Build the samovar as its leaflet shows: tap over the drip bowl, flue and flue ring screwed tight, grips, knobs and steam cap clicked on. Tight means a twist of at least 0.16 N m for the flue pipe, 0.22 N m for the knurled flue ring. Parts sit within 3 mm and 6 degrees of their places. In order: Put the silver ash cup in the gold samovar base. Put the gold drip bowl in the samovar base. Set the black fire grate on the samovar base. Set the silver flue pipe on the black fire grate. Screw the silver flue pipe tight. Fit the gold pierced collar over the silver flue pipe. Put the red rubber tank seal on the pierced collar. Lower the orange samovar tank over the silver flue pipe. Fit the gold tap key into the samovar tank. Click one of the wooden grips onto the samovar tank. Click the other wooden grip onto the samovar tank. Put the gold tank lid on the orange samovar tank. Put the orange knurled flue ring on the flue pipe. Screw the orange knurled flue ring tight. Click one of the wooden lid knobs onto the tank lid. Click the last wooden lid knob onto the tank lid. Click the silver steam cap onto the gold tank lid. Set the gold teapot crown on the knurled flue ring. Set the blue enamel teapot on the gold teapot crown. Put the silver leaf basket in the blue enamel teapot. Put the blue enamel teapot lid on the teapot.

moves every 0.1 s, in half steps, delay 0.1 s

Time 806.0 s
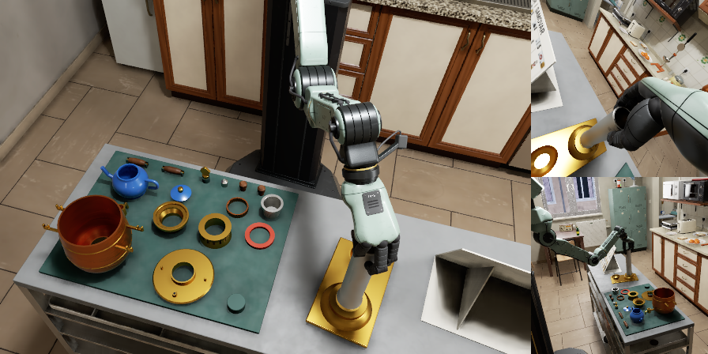C551 R556704374497600500521501402044t519523649i531586650m508586650r487552567e536689475

R499496502499536502500
R499496502500536500500
R499496502500536500500
R499496504499534502500
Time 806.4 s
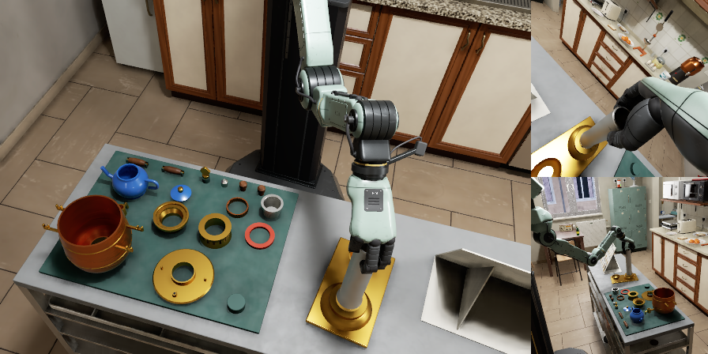C551 R557704374498600501492500400044t519523649i531586650m508586650r487552567e541689477

R499496504501534503500
R499498504502536501500
R499498504500536500500
R499498504499536502500
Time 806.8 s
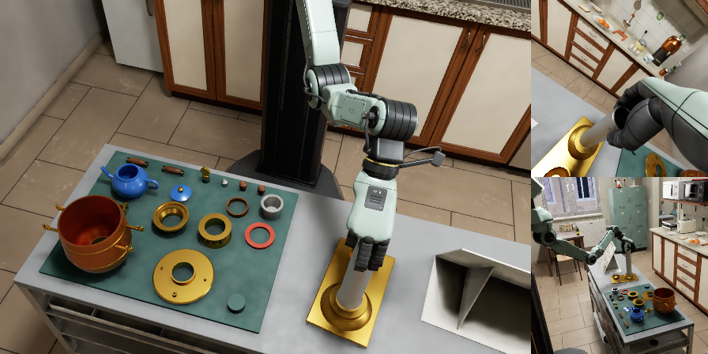C551 R557704374498600501466501406044t520523649i531587651m508586650r487552567e545687476

R499498502502536501500
R501498503502536501500
R499498502502534501500
R499498502502534501500
